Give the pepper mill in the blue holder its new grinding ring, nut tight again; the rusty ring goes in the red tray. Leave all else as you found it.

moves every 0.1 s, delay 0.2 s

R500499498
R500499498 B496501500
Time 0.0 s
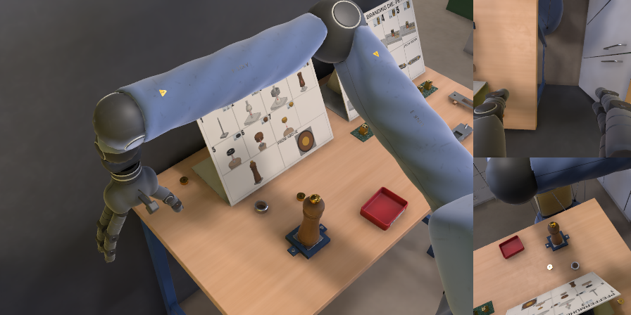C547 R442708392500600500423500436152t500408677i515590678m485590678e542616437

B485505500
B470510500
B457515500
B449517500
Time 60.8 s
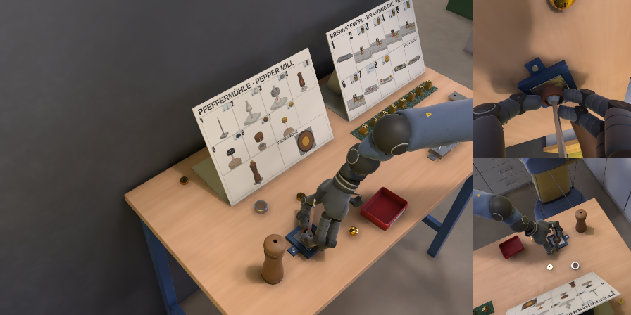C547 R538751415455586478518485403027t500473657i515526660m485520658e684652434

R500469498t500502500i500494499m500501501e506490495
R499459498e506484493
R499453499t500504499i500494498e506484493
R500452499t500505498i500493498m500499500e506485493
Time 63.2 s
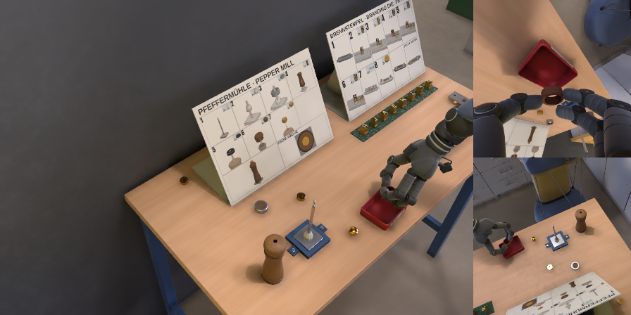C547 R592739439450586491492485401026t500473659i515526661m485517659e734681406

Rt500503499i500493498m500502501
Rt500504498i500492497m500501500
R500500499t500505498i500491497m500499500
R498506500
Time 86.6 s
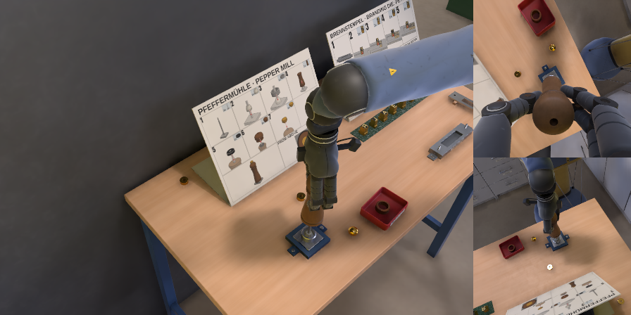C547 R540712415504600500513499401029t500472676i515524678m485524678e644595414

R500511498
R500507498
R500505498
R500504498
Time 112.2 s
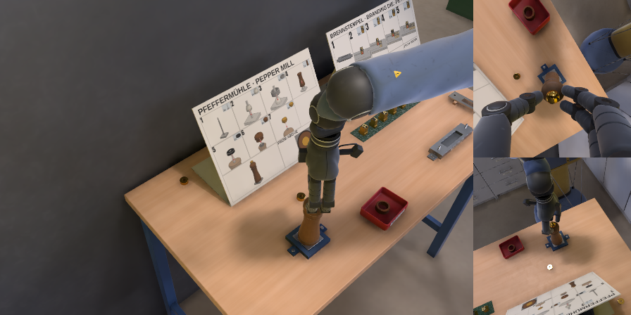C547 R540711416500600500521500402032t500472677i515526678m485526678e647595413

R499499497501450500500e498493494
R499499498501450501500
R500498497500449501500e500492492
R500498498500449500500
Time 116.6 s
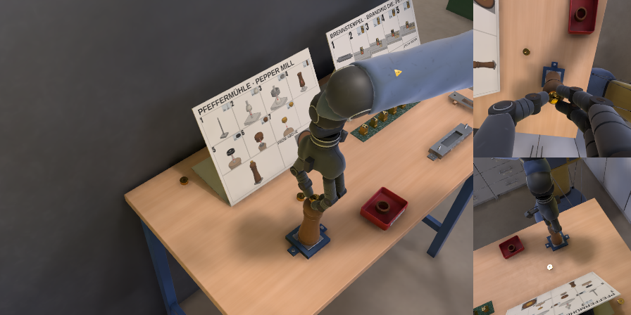C547 R539711416500600500555500416011t500483675i515517677m485517677e648602418

R501498498500550499500
R501498498500550499500e500507505
R501498498500550500500
R501498498500550500500e503508505
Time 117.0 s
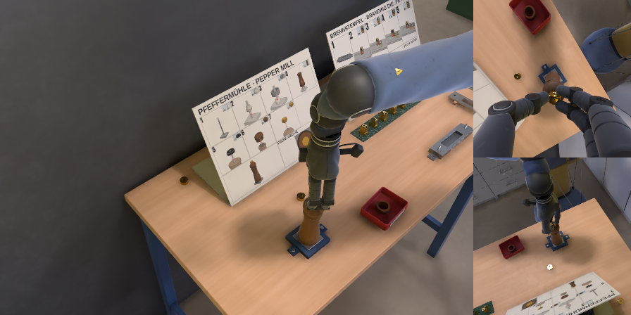C547 R540711416500600500485500401011t500483675i515517677m485517677e648604420

R501498498500550500500
R500498498500550500500e501508505
R500498497500549500500
R500498497500549500500e500507505
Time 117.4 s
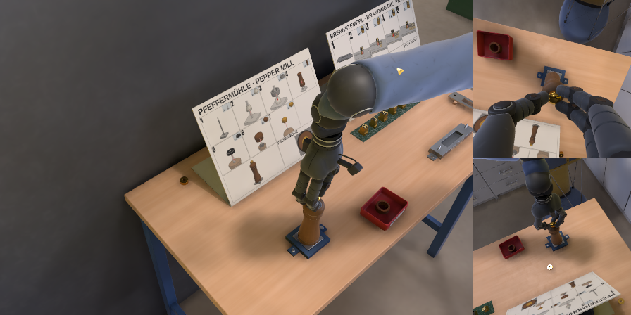C547 R540711416500600500423500437011t500483675i515517677m485517677e649607422

R501499498500548499500
R500498498500547500500e500507504
R499498497500546500500e501502501
R499498497500546500500e501492494
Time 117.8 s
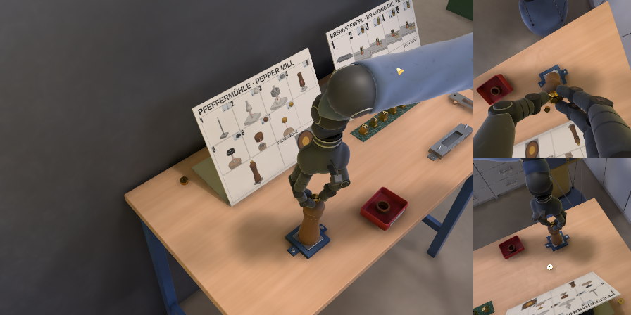C547 R541711415500600500400500502011t500483675i515516677m485517677e649610424

R499498497500546500500e501494496
R500498497500540500500
R500498498500524500500
hold
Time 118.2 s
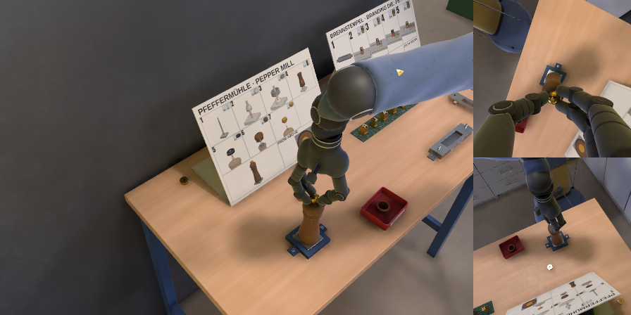C547 R540711415500600500421500562011t500483675i515516677m485517677e648608423

hold
R500498498500500500500t500522490i500482492m500482493e501496497
R500498499500501500500t500510496i500492497m500492497e501493495
Rt500499500i500501500m500501500e501495496
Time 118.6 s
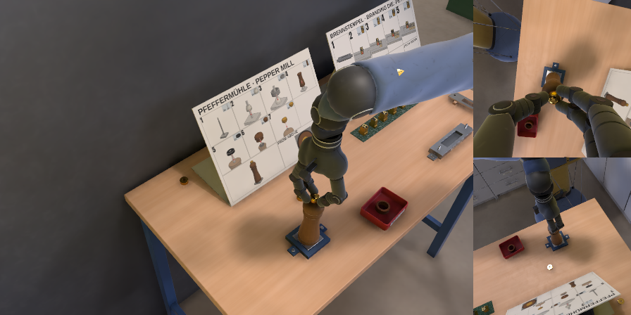C547 R540711415500600500426500567011t500483675i515516677m485517677e648607422

R499498498500498500500t500498500i500502500m500502500
R500499499500483500500t500498500i500503500m500503500e501492494
R500499499500467500500t500497500i500504500m500504500
R500498499501457501500t500494500i500507500m500506500e501492494
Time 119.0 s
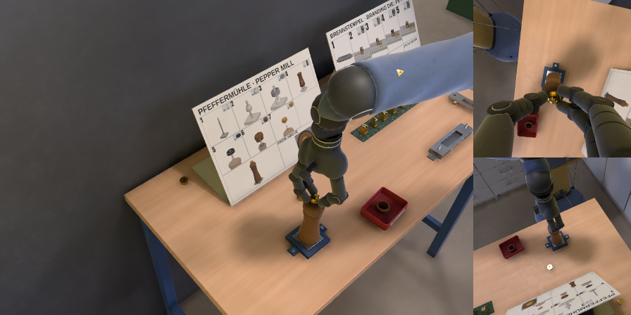C547 R540711415500600499421501561017t500480675i515519677m485519677e648604420

R500498500500454501500t500493501i500506501m500506501
R500498500500453500500t500495501e501495496
R500500500500454500500
R499499499500455500500i500501500
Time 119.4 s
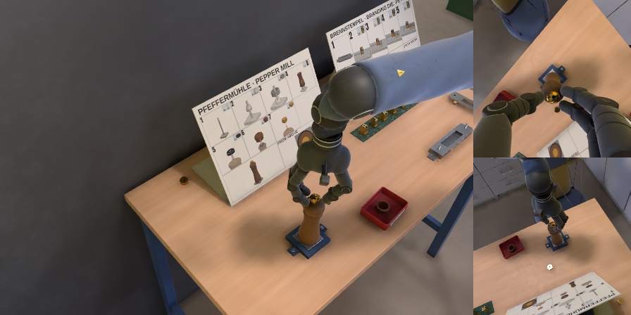C547 R540711415500600500400500500030t500473676i515525678m485525678e648601418

R499498499500455500500i500501500
R499498500500453500500
R499499500500452501500
R499499499500451501500e500495496
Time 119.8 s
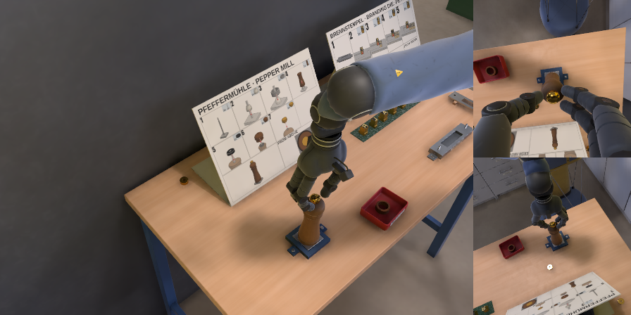C547 R540711416500600500422500438031t500473676i515526678m485526678e648600417

R499499498501450500500
R499498498501450500500
R499499498500450500500e499495496
R499498499500450501500
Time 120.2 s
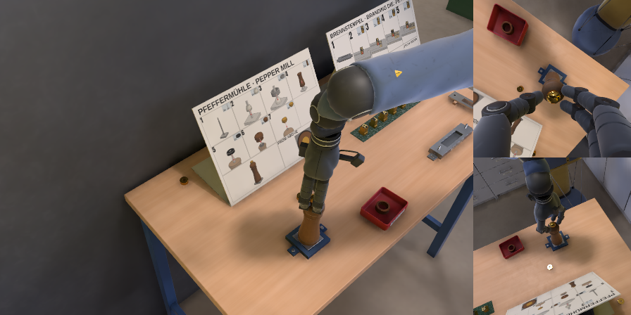C547 R540711416500600500483500401031t500473676i515526678m485526678e647597415

R499498498500450501500e499492493
R499499498500450500500
R498499498500450500500e496492493
R498499498500450501500
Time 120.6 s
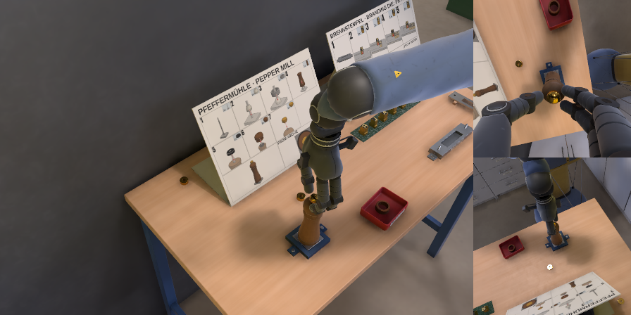C547 R539711416500600500554500416031t500473676i515526678m485526678e646593411

R499498497500450501500e499493494
R500498497501450500500
R500498497501450500500e498492492
R500499497500449501500
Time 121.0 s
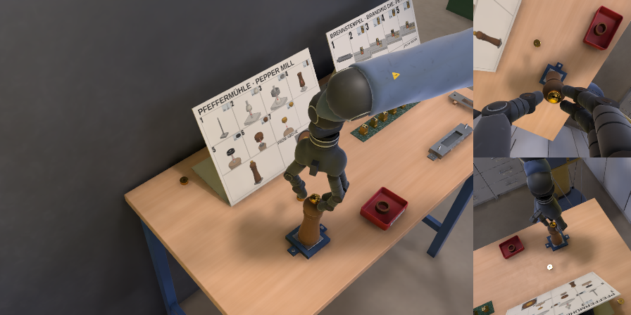C547 R539711415500600500596500473031t500473676i515526678m485526678e645589408

R500499498500450501500e499493493
R500498498500450500500
R500498497500450500500e497491491
R500499497500450500500
